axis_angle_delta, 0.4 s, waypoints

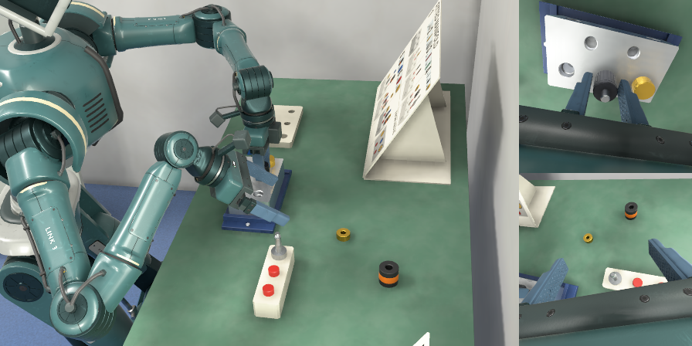R 467 -265 1035, 76 9 -64, 11 -99 0, 110. L 447 -41 945, 0 0 -100, 27 96 0, 35. Base. Camera 460 -1263 1799, -1 82 -58, 100 -4 -8

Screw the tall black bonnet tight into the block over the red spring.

left position: 0.0 0.0 0.0; rotation: 0.00 0.00 1.00 52.0
